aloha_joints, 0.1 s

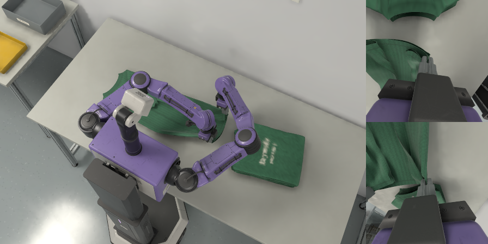R joints 114 34 60 89 -42 -101 -13, 538 -196 918, -6 -15 -99, 100 3 -7, 4. L joints 97 -10 86 86 -61 -92 37, 359 -202 918, 8 -15 -99, -100 -5 -7, 4. Torso joints 697. Base. Camera -360 -466 2582, 39 23 -89, 51 -86 1
[1.692, -0.181, 1.510, 1.499, -1.058, -1.614, 0.638, 0.04, 1.985, 0.586, 1.044, 1.554, -0.726, -1.760, -0.219, 0.04, 0.697, 0.000, 0.000, 0.000]

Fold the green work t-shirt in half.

[1.741, -0.169, 1.577, 1.499, -1.032, -1.593, 0.627, 0.02, 2.086, 0.556, 1.006, 1.535, -0.630, -1.887, -0.181, 0.02, 0.697, 0.000, 0.000, 0.000]
